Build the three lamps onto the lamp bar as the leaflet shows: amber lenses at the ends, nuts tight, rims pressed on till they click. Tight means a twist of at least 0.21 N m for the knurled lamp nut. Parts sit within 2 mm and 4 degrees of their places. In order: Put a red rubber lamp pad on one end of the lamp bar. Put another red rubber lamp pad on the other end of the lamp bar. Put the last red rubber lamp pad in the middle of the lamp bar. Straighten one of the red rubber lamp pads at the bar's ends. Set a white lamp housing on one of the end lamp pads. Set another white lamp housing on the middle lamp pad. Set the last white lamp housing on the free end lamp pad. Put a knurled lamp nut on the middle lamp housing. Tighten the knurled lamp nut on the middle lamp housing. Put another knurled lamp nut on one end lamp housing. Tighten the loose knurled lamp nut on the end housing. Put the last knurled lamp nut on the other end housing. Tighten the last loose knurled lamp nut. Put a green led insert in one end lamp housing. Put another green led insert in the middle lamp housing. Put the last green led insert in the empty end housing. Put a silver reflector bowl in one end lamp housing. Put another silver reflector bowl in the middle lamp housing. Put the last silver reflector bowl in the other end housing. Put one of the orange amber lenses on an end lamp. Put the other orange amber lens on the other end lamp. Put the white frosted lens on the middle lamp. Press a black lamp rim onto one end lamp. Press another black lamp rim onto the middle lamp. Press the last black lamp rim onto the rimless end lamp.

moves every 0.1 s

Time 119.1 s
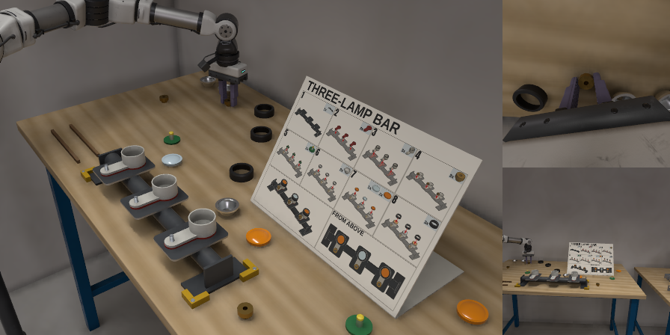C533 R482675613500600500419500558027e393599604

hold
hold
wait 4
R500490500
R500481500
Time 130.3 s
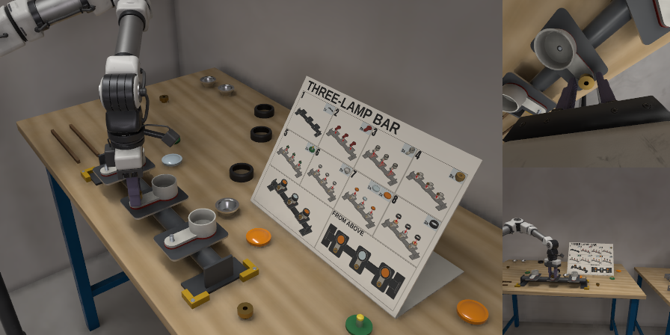C533 R442658468500600500528500404036e429572554

R500500500501445500500
R500500500501446500500
R500500500501446500500
R500500500500458500464
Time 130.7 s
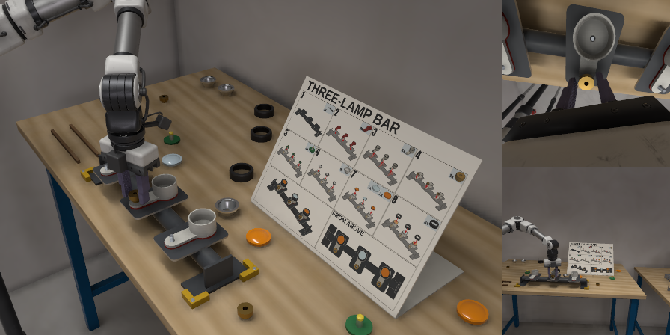C533 R442658468500600500590500456036e428567552

R500500500500479500500
Re501503501
hold
hold
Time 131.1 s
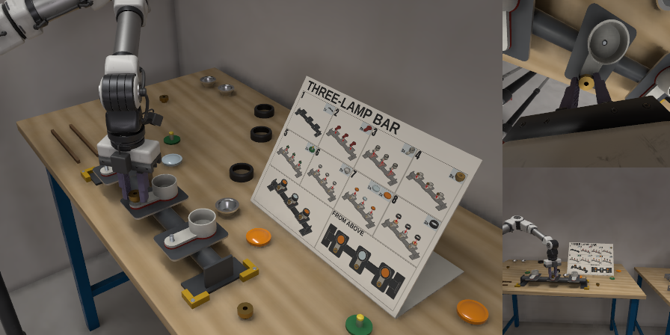C533 R442658468500600500596500473027e428567552

hold
R500500500500513500500
R500500500500534500500
R500500500499549500500
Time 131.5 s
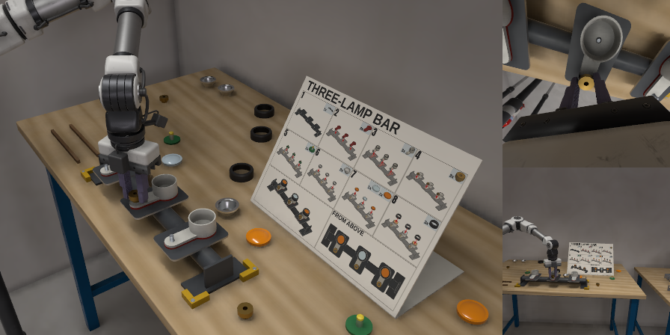C533 R442658468500600500587500451027e429569552

R500500500499554500500
R500500500499555500500
R500500500499555500500
R499500500499555500500
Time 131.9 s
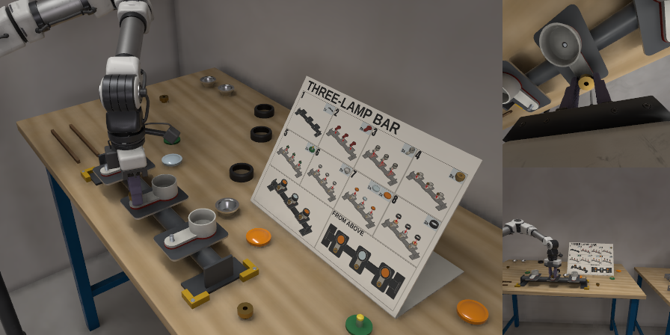C533 R442658468500600501524501403027e430574554

R499500500499555500500
R499500501499555500500
R499500501499555500500
R499500501499555500500
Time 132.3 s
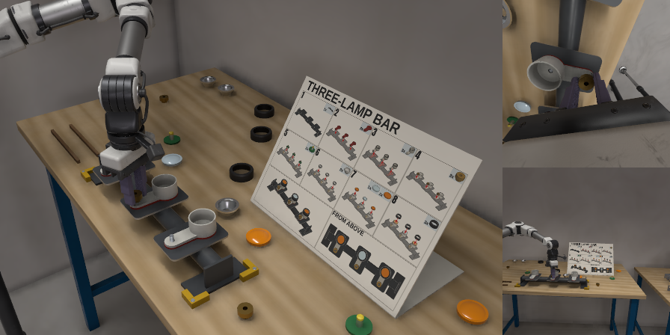C533 R442658468500600501445501417027e430577555

R500500501499555500500
R500500501500555501500
R500500501500554501500
R500500501500554500500
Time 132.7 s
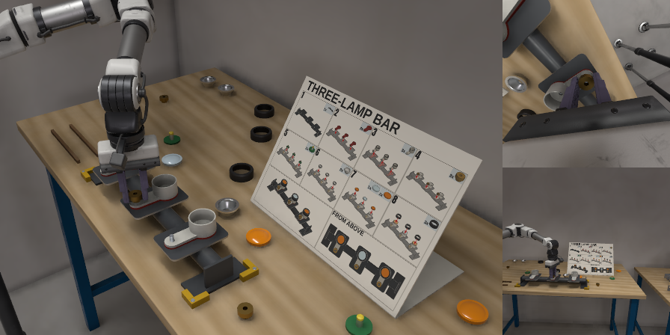C533 R442658468500600500401500484027e431581556

R500500501500555500500
R500500501500555500500
R500500501499555500500
R501500501499555500500
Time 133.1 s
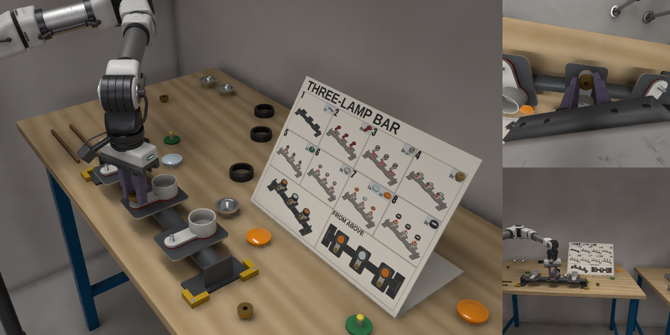C533 R442658468500600500421500562027e431584557

R501500501500555500500
R501500501500555500500
R501500501499554500500
R501500501499554499500
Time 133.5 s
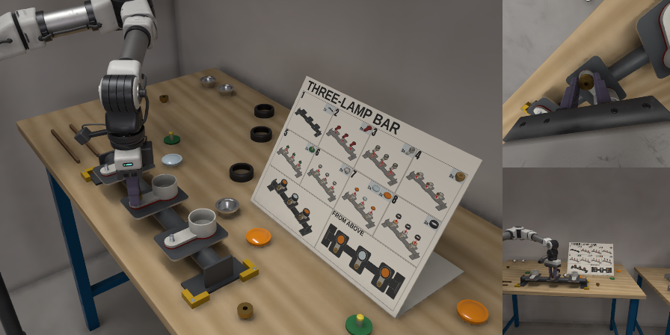C533 R442658468499600500492500600027e431587557

R501500501499555499500
R501500500499555500500
R501500500499555500500
R501500500499555500500
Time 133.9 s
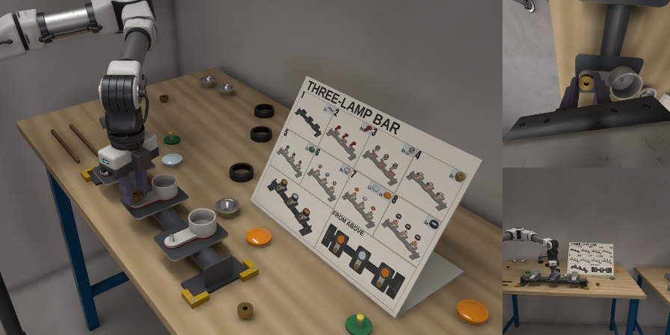C533 R442658468500600500568500573027e432588557

R501500500499555500500
R501500500499542500500
R501499500499520500500
hold
